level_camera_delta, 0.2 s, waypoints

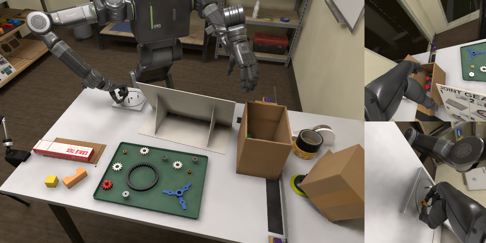R -292 843 1077, 41 90 -16, 37 0 93, 3, tips 18 33 106, 18 58 109, 7 44 64, -10 42 57, -21 41 52. L 211 520 795, 0 100 0, -38 0 92, 96, tips 15 12 123, 21 -106 124, 4 -106 125, -13 -107 122, -28 -104 102. Base. Camera 871, 1 67 74, 100 -2 0

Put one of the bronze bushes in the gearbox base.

R500491501500500500497t500501499i501496498m500500503r500500502l500500502 L500500500 B500500500
